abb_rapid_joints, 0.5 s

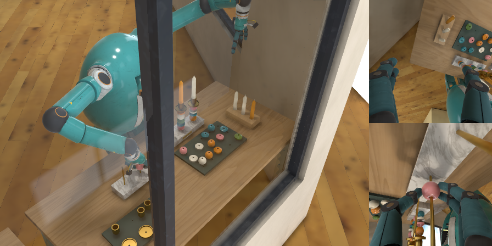R joints 60 105 -82 128 113 -47 -170, 259 -317 86, -9 42 -91, -98 -21 0, 29, tips 0 -24 146, 12 23 147, -12 22 146. L joints 94 81 -52 89 -76 115 -55, 445 367 394, 0 0 -100, 0 -100 0, 126, tips 0 75 145, 12 -74 147, -12 -74 147. Torso joints 479. Base. Camera 963 -1331 1432, -32 67 -67, 90 44 1
T_ROB_R: MoveAbsJ [59.5,104.6,-82.0,128.4,112.6,-46.6,-170.4], vmax, fine, tool0;
T_ROB_R: g_MoveTo 29.0;
T_ROB_R: Set_thumb [0.0,-23.7,145.6];
T_ROB_R: Set_index [11.5,23.1,147.2];
T_ROB_R: Set_middle [-11.5,21.7,146.4];
T_ROB_L: MoveAbsJ [93.8,80.9,-51.8,88.9,-76.3,115.1,-55.5], vmax, fine, tool0;
T_ROB_L: g_MoveTo 126.1;
T_ROB_L: Set_thumb [0.0,75.1,145.4];
T_ROB_L: Set_index [11.5,-74.1,146.5];
T_ROB_L: Set_middle [-11.5,-74.1,146.5];
Set_torso [479.3];
Set_base [0.0,0.0,0.0];

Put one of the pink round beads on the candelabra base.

T_ROB_R: MoveAbsJ [58.2,103.0,-82.6,127.4,111.1,-45.2,-170.3], vmax, fine, tool0;
T_ROB_R: g_MoveTo 14.2;
T_ROB_R: Set_thumb [0.0,-14.2,142.8];
T_ROB_R: Set_index [11.5,14.4,145.0];
T_ROB_R: Set_middle [-11.5,15.7,144.6];
T_ROB_L: MoveAbsJ [93.9,80.9,-51.8,88.9,-76.3,115.1,-55.5], vmax, fine, tool0;
Set_base [0.1,0.0,0.0];
